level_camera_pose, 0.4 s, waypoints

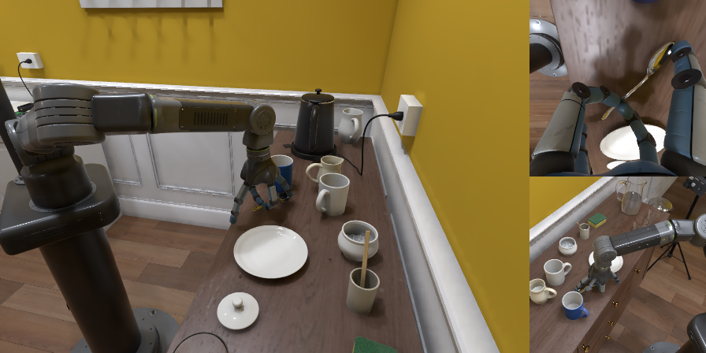R -6 475 666, 6 100 -4, 59 -7 -81, 1, tips 0 -7 132, 96 0 142, 0 10 132, -95 0 143. Camera 500, 0 50 87, 100 0 0
R498619416506600496559493419001t500500500i500500500m500500500r500500500

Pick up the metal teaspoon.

R491619418512598485515484402000t500502498i498500501m500496497
